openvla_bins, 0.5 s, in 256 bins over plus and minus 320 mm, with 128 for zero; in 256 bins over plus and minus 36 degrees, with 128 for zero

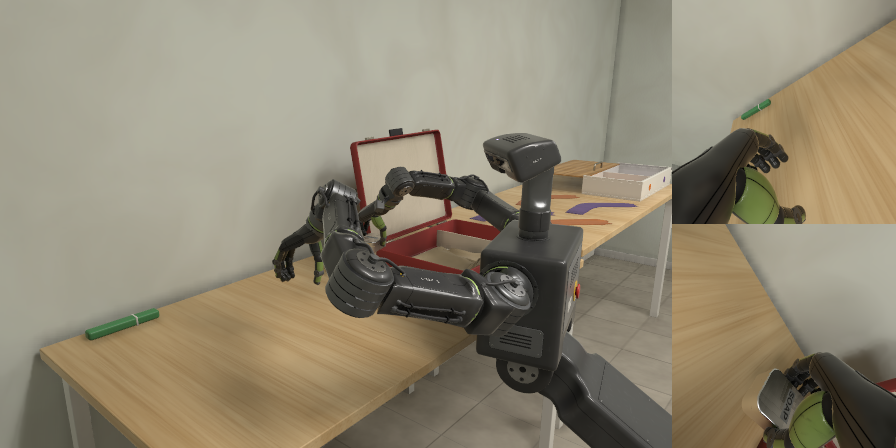R 107 50 1622, 15 87 47, -86 -11 49, 53, tips 15 14 124, 21 82 125, 5 82 125, -12 81 121, -28 88 110. L -75 120 1250, 3 96 27, 86 11 -49, 56, tips 15 -11 124, 21 -82 125, 4 -82 125, -13 -83 121, -28 -85 109. Base. Camera 628, -2 -96 -26

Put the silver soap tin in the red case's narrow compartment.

128 128 128 128 128 128 100 128 128 128 128 128 128 128 128 128 128 128 128 128 128 128 128 128 128 128 128 128 149 128 128 128 128 128 128 128 128 128 128 128 128 128 128 128 103 70 108
